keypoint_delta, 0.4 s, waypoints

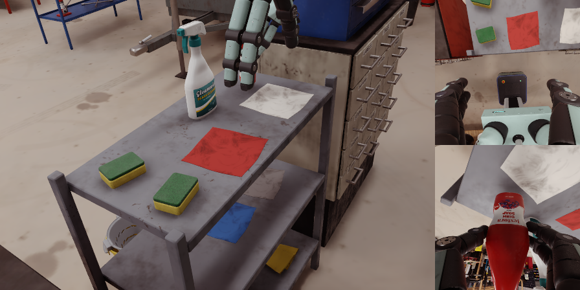R 56 437 1158, -62 79 -2, 4 0 -100, 68, tips 0 -47 176, 15 45 178, -15 43 178. L 64 258 639, 0 100 0, 57 0 82, 152, tips 0 92 177, 15 -91 178, -15 -91 178. Camera 1478, -5 56 83, 100 8 0

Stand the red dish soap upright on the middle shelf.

R540498317543501542479500582t500524495i500480497m500482497 L499500498500500501501500501
